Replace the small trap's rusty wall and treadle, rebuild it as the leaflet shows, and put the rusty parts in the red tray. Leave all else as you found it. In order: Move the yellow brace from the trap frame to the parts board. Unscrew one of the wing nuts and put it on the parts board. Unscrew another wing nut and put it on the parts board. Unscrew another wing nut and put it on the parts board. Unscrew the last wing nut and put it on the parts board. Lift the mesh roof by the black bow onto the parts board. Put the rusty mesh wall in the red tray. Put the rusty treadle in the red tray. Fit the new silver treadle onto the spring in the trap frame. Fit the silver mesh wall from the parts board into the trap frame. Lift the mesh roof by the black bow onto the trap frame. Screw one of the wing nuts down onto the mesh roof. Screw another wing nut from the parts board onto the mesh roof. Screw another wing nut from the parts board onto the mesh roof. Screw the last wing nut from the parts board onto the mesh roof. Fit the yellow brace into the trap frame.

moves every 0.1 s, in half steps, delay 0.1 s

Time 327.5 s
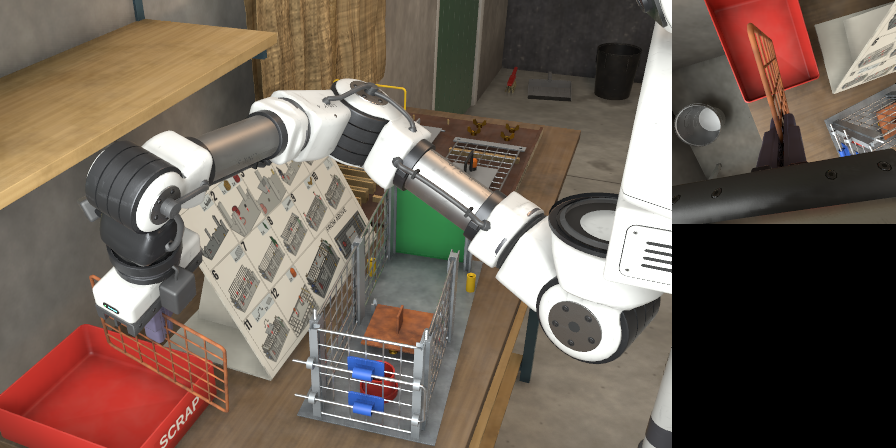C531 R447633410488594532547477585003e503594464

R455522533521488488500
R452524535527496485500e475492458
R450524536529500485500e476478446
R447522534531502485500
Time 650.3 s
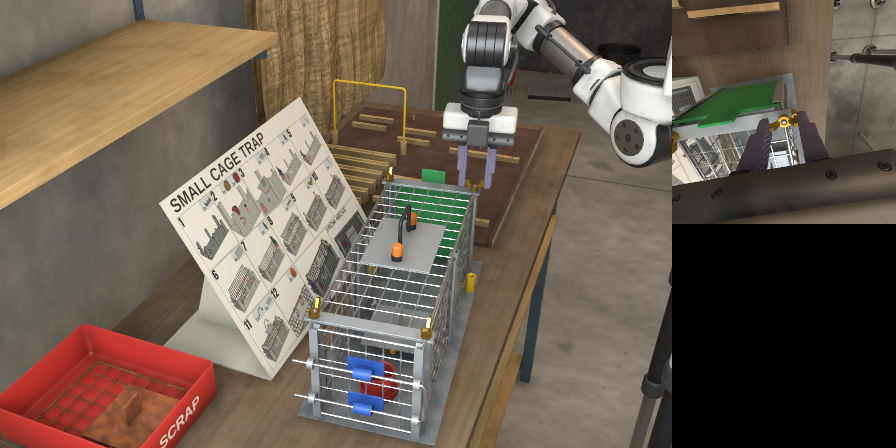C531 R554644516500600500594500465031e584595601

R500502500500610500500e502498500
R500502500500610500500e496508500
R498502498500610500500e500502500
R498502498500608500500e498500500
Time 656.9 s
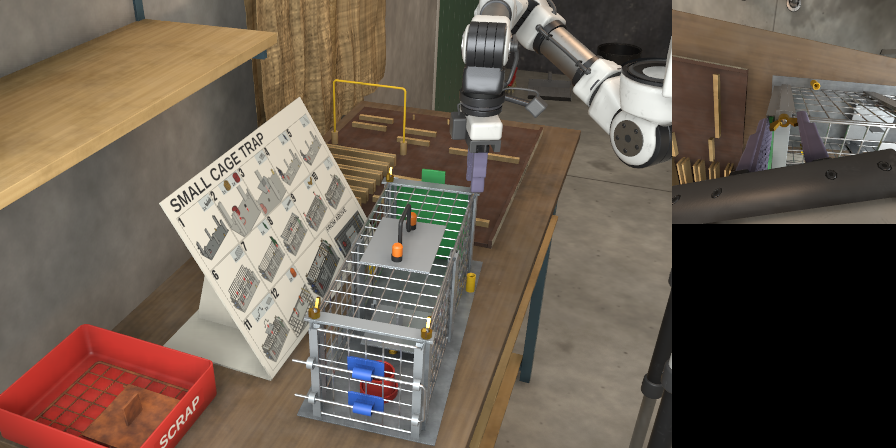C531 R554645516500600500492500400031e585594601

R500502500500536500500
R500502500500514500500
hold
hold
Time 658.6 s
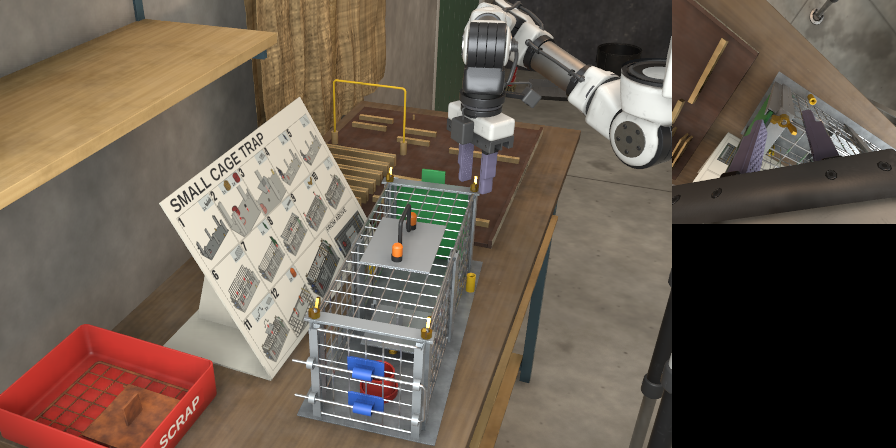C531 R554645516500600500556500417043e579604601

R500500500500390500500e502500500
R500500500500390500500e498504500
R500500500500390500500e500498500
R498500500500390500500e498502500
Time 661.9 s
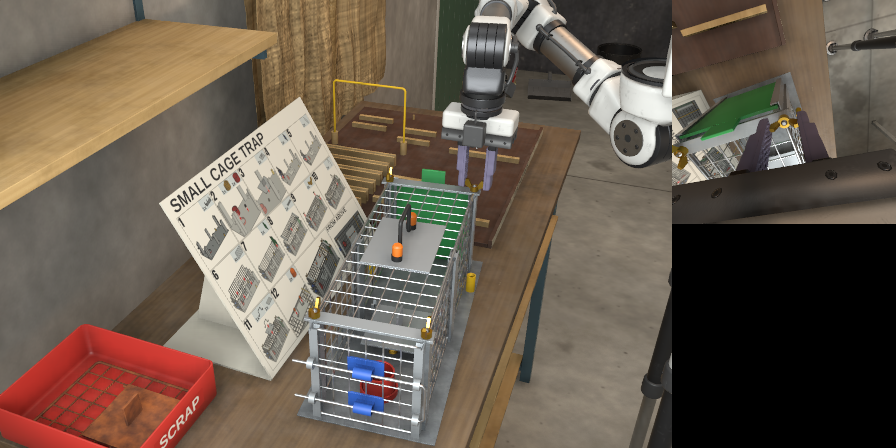C531 R554645516500600500587500450031e585594601

R500500500500610500500e502496500
R500500500500610500500e502498500
R500500500500610500500e498502500
R498500500498604500500e498504500
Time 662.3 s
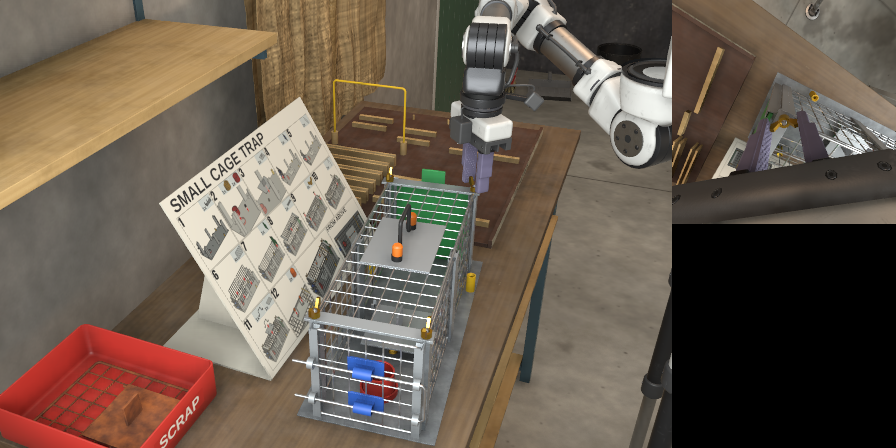C531 R554645516500600500527500404031e585594601

R500500500498588500500e500498500
R500500500500566500500e494512503
R500500500500536500500
hold
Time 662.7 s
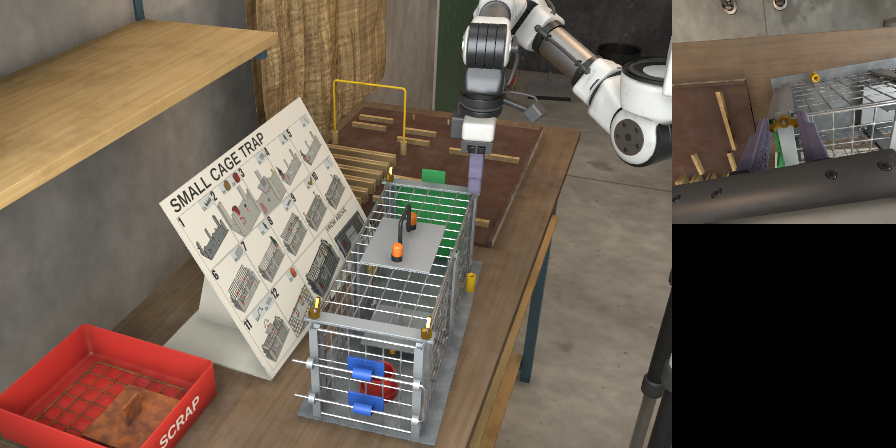C531 R554645516500600500472500404031e584595601

hold
R500500500500500500514
R500500500500500500512
hold
hold
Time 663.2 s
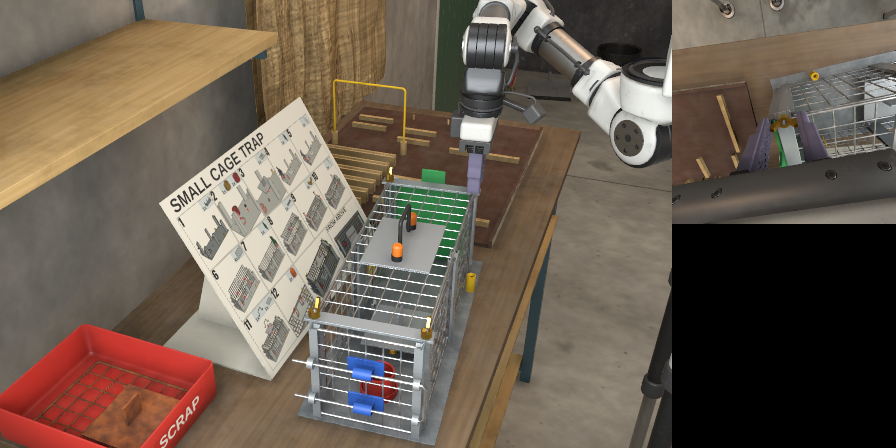C531 R554645516500600500470500405031e584595601

hold
hold
hold
R500500500500486500500e492516503
R500500500500462500500
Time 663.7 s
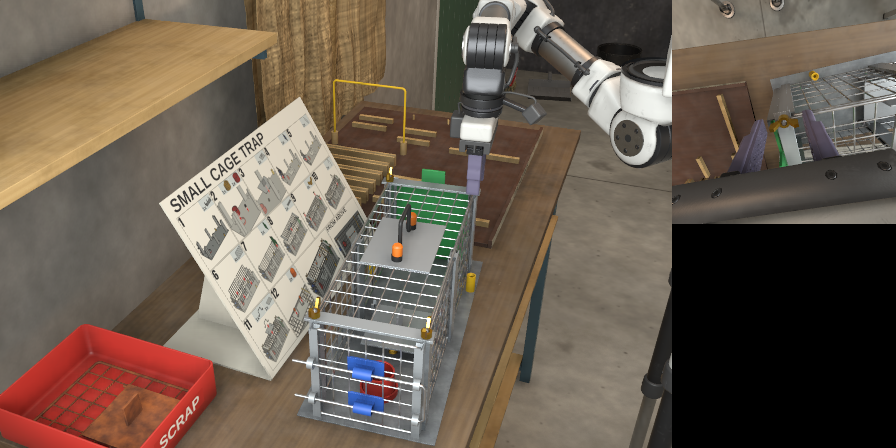C531 R554645516500600500470500405043e584595601

R498500500500434500500
R498500500500410500500
R500500500500396500500e486526502
R502500500500390500500e498506500
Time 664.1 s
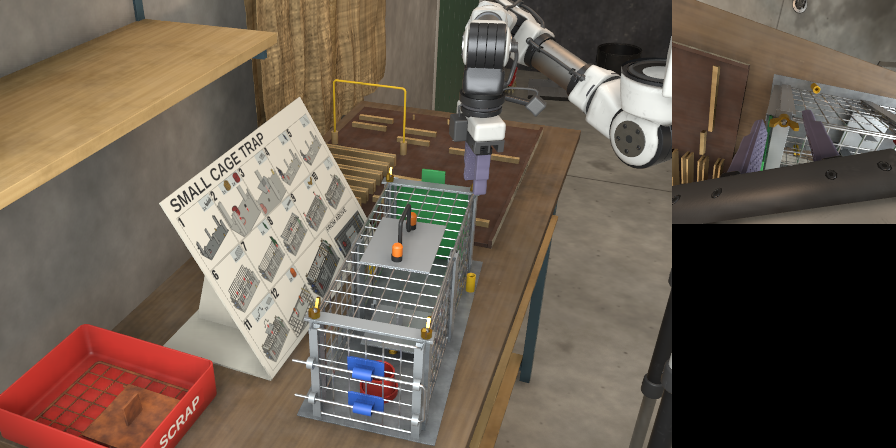C531 R554645516500600500521500402043e580603601

R502500500500390500500e500502500
R500500500500390500500e500498500
R498500500500392500500e498502500
R500500500500392500500e500500500
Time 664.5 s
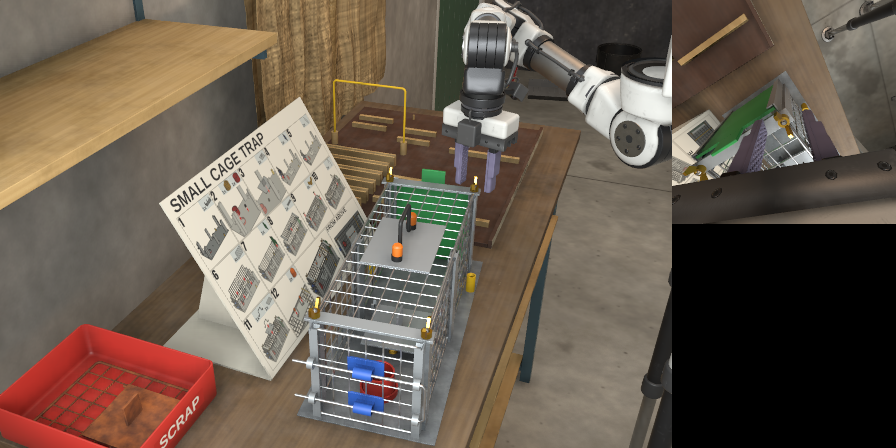C531 R554645516500600500583500445043e579604601

R500500498500390500500e500500500
R500498500500390500500e498502500
R500500500500390500500e502498500
R500500500500390500500e498504500
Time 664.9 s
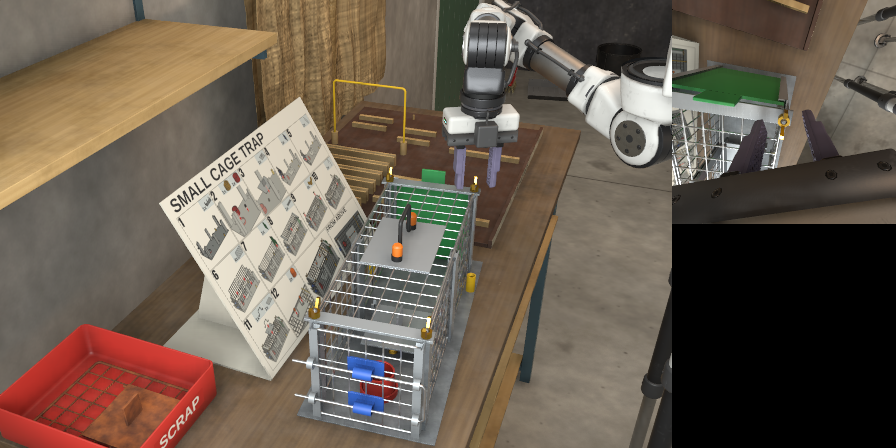C531 R554645516500600500596500528043e579604601

R498500500500390500500e500500500
R500500500500390500500e506490501
R500502500500404500500e504496502
R502500500500422500500e496506500
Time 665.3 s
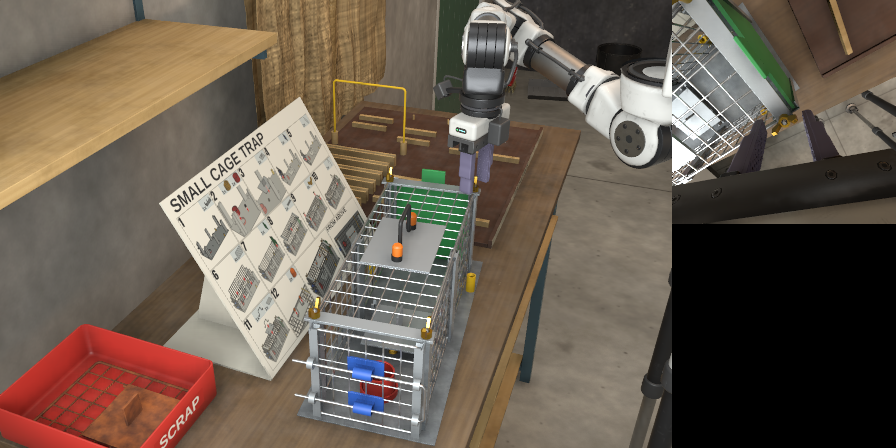C531 R554645516500600500557500582043e579604601

R500500500500450500500e498504500
R500500500500478500500
hold
R500498500500500500500
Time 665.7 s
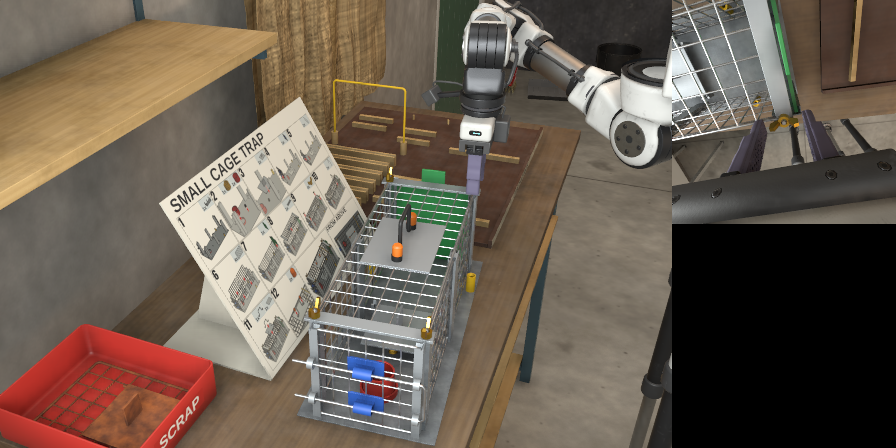C531 R554645516500600500531500595043e579604601

R500500500500500500460
R500500500500500500460
R500500500500500500460
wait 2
R500500500500500500467
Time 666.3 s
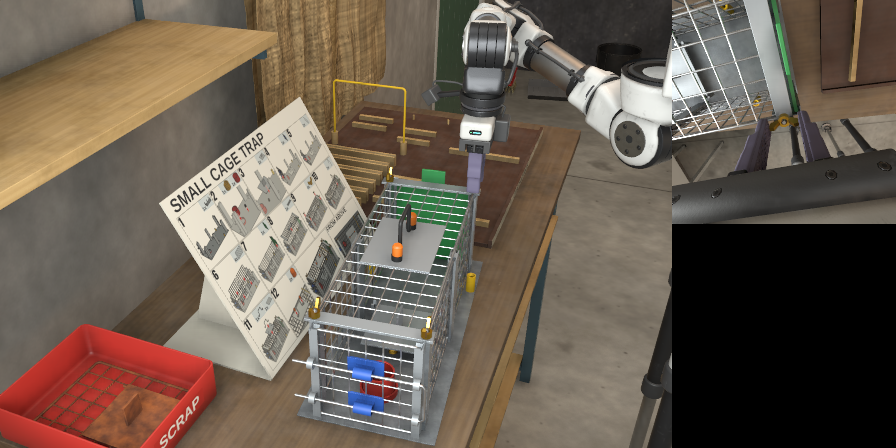C531 R554645516500600500530500595031e579604601

hold
R500500500500516500500
R500500500500538500500
R500500500500566500500
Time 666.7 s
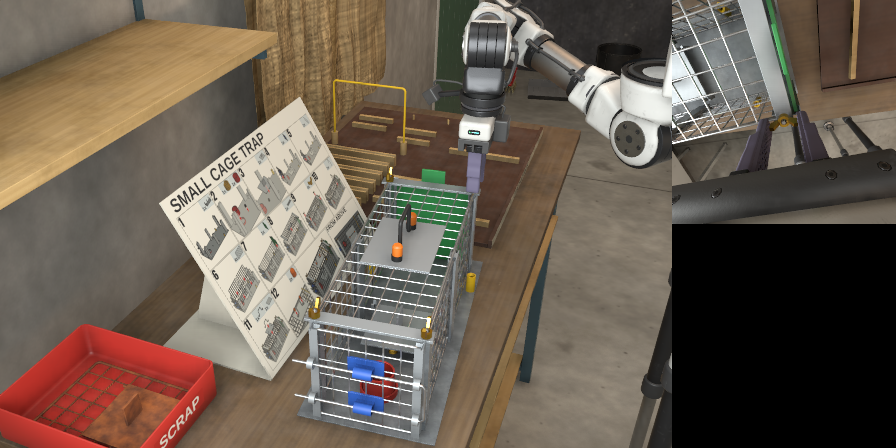C531 R554645516500600500537500593031e579604601

R500500500500590500500
R500500500500604500500e524456497
R500500500500608500500e516470498
R500500500500610500500e504492500
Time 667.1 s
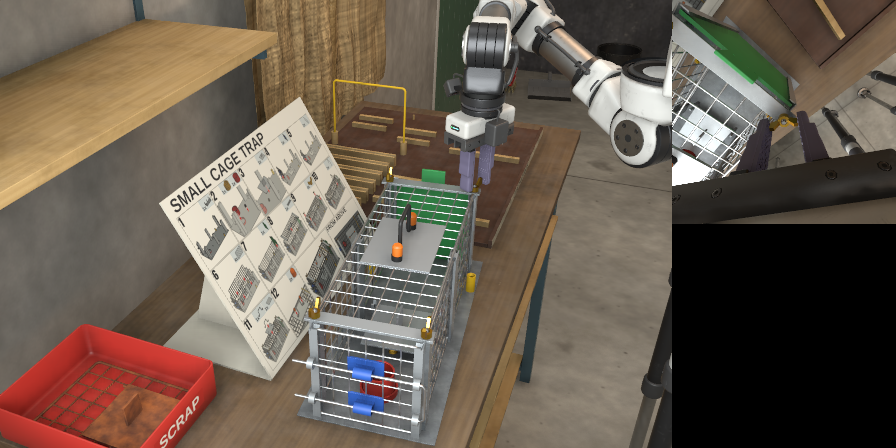C531 R554645516500600500585500552031e584595601

R500500500500610500500e498506500
R500500500500610500500e500502500
R500500502500610500500e500502502
R500500500500610500500e498506502
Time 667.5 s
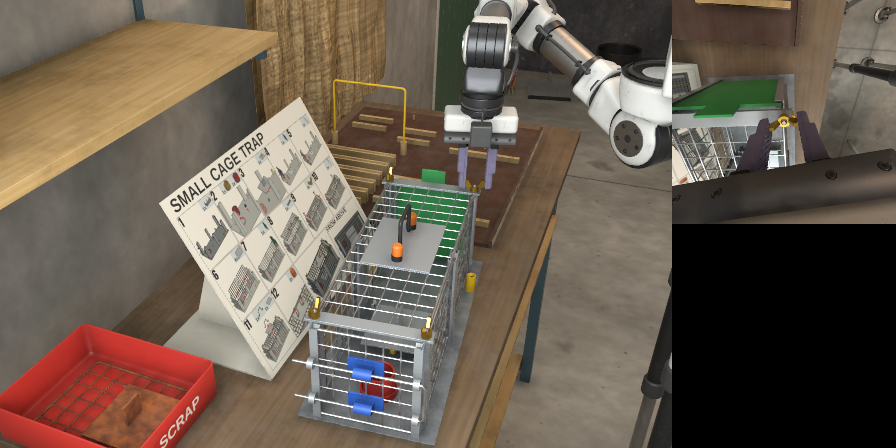C531 R554645516500600500597500477031e585594601

R500500500500610500500e500500500
R500500500500610500500e498502500
R500500500500610500500e504494502
R500500500498608500500e502496500
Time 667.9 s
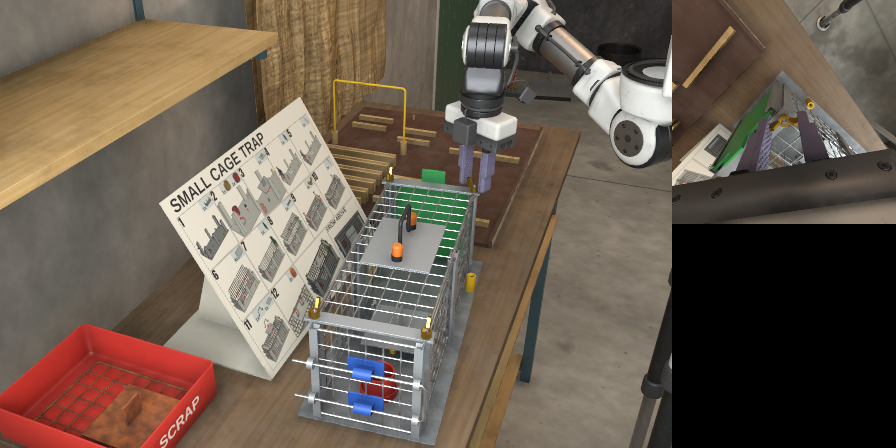C531 R554645516500600500554500416031e584595601

R500500500498608500500e496506502
R502500500500598500500e500502500
R502500500500580500500e506494499
R502500500498550500500e504498500
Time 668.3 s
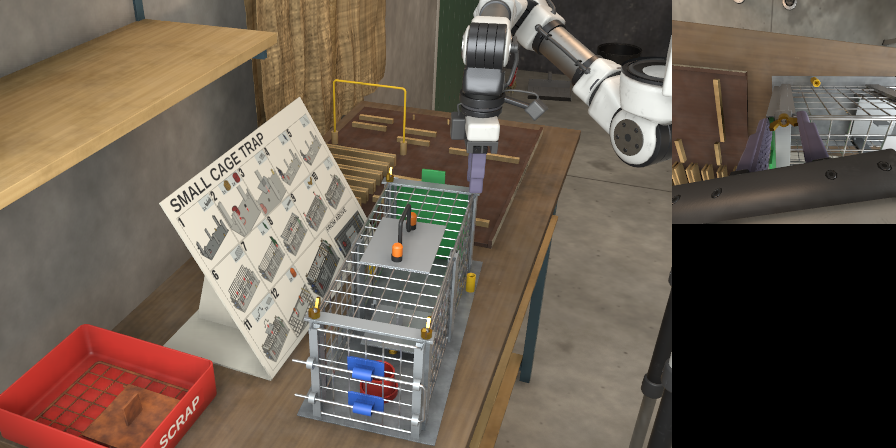C531 R554645516500600500485500401031e584594601

R502500500498522500500
hold
hold
R502500498500500500514
R502500498500500500512
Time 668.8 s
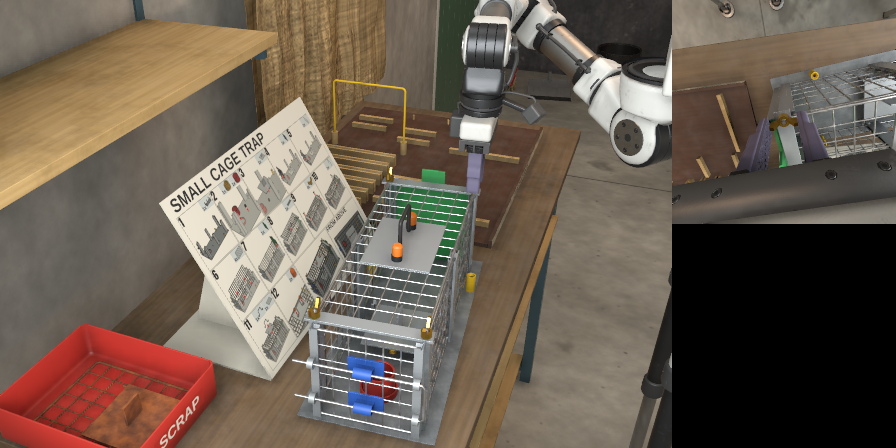C531 R554645516500600500469500405031e585594601

hold
R500500500
R500500500498494500500
R500500500500474500500
